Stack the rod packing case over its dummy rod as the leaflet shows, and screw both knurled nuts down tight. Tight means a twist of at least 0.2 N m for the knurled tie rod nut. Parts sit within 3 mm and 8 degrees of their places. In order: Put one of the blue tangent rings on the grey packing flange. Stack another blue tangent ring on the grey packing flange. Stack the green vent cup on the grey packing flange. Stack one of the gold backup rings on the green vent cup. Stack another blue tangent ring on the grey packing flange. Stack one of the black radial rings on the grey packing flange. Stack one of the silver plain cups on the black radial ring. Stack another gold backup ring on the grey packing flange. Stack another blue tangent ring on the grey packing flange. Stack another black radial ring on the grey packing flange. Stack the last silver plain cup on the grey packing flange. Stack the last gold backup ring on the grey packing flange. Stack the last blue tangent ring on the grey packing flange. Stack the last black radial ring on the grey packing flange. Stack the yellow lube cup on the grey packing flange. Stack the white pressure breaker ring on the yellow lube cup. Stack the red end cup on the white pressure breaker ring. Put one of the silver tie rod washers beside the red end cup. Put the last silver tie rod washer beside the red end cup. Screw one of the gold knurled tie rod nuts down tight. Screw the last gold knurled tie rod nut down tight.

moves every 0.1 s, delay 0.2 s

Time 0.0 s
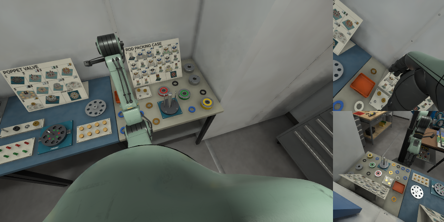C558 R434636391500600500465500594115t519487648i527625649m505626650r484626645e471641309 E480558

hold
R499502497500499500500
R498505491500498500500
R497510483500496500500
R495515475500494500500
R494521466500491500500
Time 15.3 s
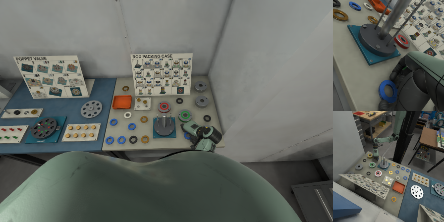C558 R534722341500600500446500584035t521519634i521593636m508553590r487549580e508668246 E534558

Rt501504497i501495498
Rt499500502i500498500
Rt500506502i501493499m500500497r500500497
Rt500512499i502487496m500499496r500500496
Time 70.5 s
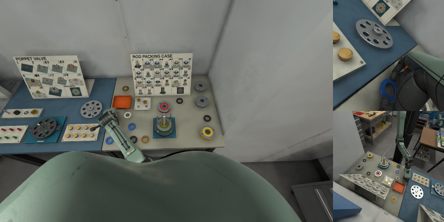C558 R408721364500600500462500592027t522524630i523588630m508552582r487549573e480660273 E534558

R501483500m500501497r500501497
R500487500
R500494500
R500499500m500501498r500501498
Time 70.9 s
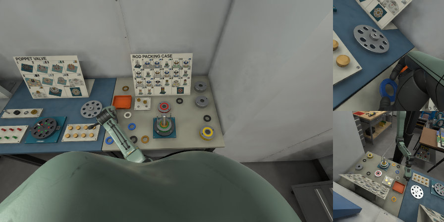C558 R408715364500600500462500592028t522524630i523588631m508553578r487550569e481660273 E534558

hold
hold
R505496499
R512492498501500499500
R523485496501499498500
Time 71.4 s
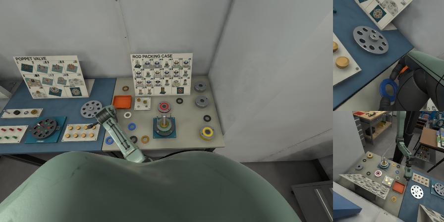C558 R408714364500600500462500592028t522524630i523588631m508554576r487551567e481660273 E534558

R532478496502498497500
R541473496502497495500
R547469495502497495500
R549468495502497495500
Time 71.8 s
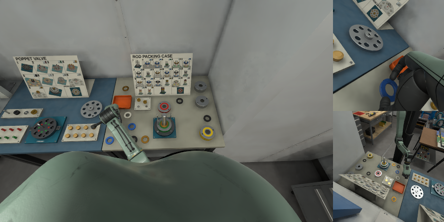C558 R417708363503600502460499592028t522524630i523588631m508554576r487551567e486662269 E534558

R549469494502497494500
R548470493502498494500
R548470493501498494500
R548469493501497494500
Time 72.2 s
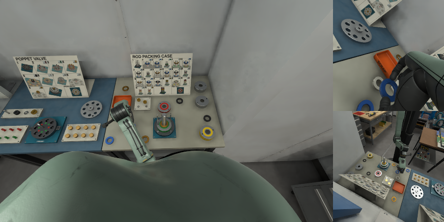C558 R439694361509599507456498590028t522524630i523588631m508554576r487551567e494665263 E534558

R548468494502497495500
R549470494502497495500
R549472494502497494500
R550477494502498494500
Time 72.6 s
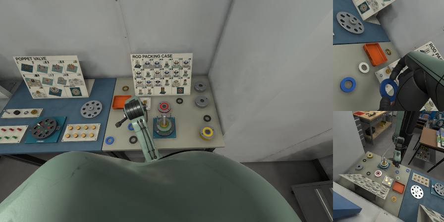C558 R463679358516598511452498587028t522524630i523588631m508554576r487551567e501667259 E534558

R550484494502498495500
R545496495502498495500
R538507495502498495500
R526515496
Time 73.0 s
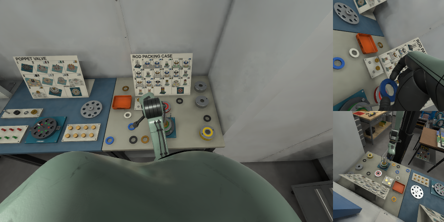C558 R482670356522596515448498586028t522524630i523588631m508554576r487551567e504667257 E534558

R515517498501499498500
R506515499
R501510500
R500505500
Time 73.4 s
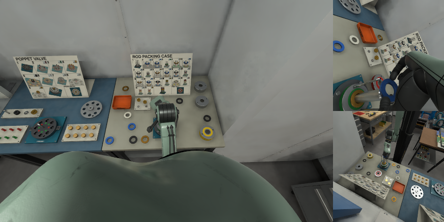C558 R494675354525595518446498584028t522524630i523588631m508554576r487551567e506668250 E534558

hold
hold
hold
R500504501
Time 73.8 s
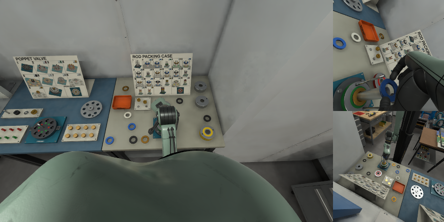C558 R494678354526595518446498584028t522524630i523588631m508554576r487551567e507668247 E534558

R501509501
R504508502498500502500
R506504503497500506500
R505502503494500510500
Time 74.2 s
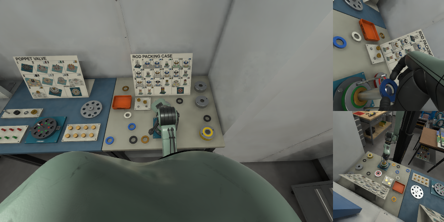C558 R495681355525595517446499584028t522524630i523588631m508554576r487551567e507668247 E534558

R504503503491500514500
R504504502490501516500
R503505502490501516500
R501506501494500510500
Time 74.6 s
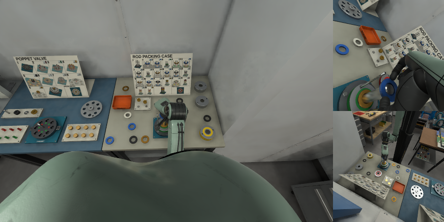C558 R496682355509599508446498584028t523524630i523588631m508554576r487551567e507668252 E534558

R500506499498500503500
hold
hold
R500501500
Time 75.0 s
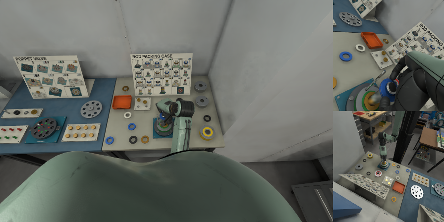C558 R495685355497600500447498585028t523524630i523588631m508554576r487551567e508667255 E534558

hold
R500500500500500501500
R500501500498500503500
R501503500495500507500
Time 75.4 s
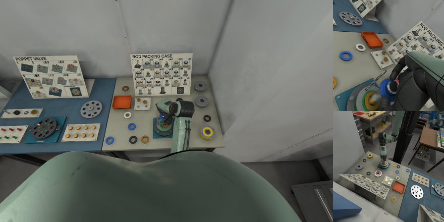C558 R495685355496600500447498585028t522524630i523588631m508554576r487551567e508667255 E534558

R502506501492500512500
R503510501490500517500
R503515501488500520500
R503520502487500520500
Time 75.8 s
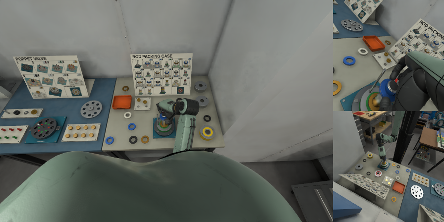C558 R495687355483598491447498585028t522524630i523588631m508554576r487551567e510667258 E534558

R503527501487500520500
R503531502489501519500
R502531502492501514500
R501528501494500509500
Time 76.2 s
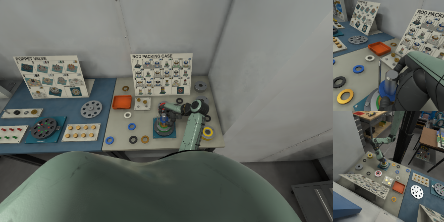C558 R495696354455585473447498585028t523524630i523588631m508554575r487551567e514665265 E534558

R501520501497500504500
R500512501
R500505501
hold
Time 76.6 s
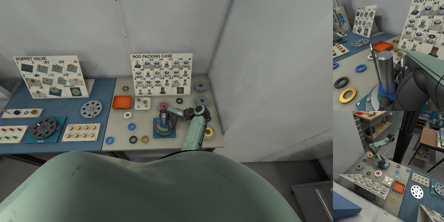C558 R495707354445576467447499585028t523524630i523588631m508554575r487551567e516664269 E534558

hold
Rt500508498i500492498
Rt499500500i500499500
Rt500499500i500501500
hold
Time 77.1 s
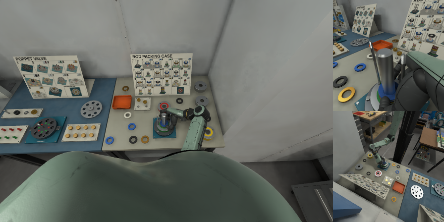C558 R495707355445577467447499585028t523524630i523588631m508554575r487551567e516664269 E534558

Rt500498500i500502500
Rt500498500i500502500
Rt498496505i499505506m500500501r500500501
Rt495493511i498506510m500499507r500498506
Rt497494511i498505510r500499506
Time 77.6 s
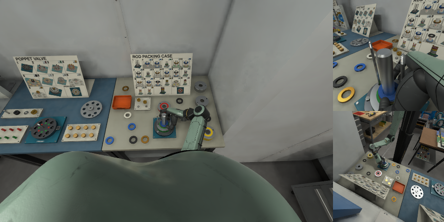C558 R495707355445577467447499585031t523521630i523590631m508554575r487551567e516664269 E534558

Rt498496508i498503507m500500507r500499507
Rt503497504i499502504m500500507r500499507
Rt502496502m500500506
Rt498498500m500500505
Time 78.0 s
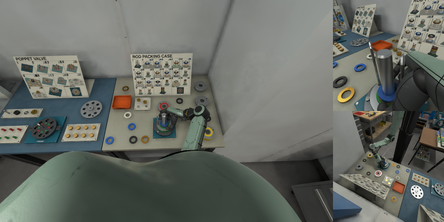C558 R495706355445577467447499585039t520516641i520597643m508553583r487550574e516664269 E534558

R499501498t495500499i500501500m500500502r500500501
R499498498r500500501
R500493499501500499500t496500499i499501499
R500485500503500496500
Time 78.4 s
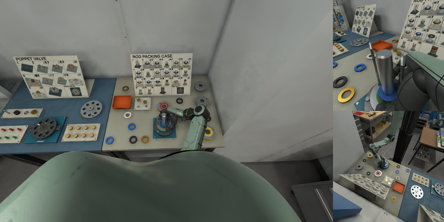C558 R495706355445577467447499585042t521514643i520598644m508553589r487548579e516664269 E534558

R499477499505500492500t502500501
R498472498508500487500t502500501
R498470498511500482500i501499501
R497470498513500479500
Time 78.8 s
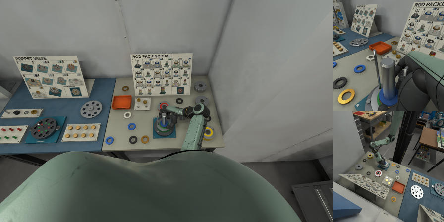C558 R495699354452583472448498585042t518514643i519599644m508553589r487548580e514665265 E534558

R496473497513499478500
R494474496512500480500
R490473495510501483500
R485475493507504487500t501503495i500497495
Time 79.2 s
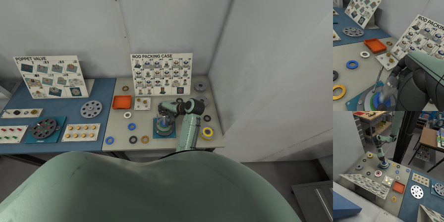C558 R495688354478597488447499585042t519515643i520598644m508553590r487548580e510666260 E534558

R477480491504508493500t501505495i500497498
R471489489502511497500t500508499i500493499m500500498r500500498
R466501487500513499500t500500497i500499496m500500501r499500500
R464509486500515500500t500501500i500498499m500499500r499500500
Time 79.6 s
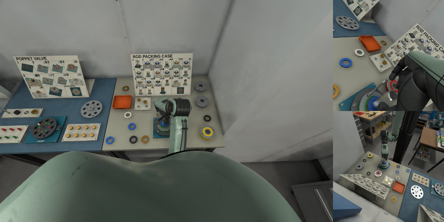C558 R488677352497600500455498590036t520519639i520595642m508553589r487548580e507667253 E534558

R464518486500516500500t501507498i501494499m500500498r500500498
R466525485500516500500t500499497i500501497m500500501r501500501
R468531486500516500500t500502499i500498498m500500499r501500500
R469536487500517500500t501505499i501495498m500500497r500501497
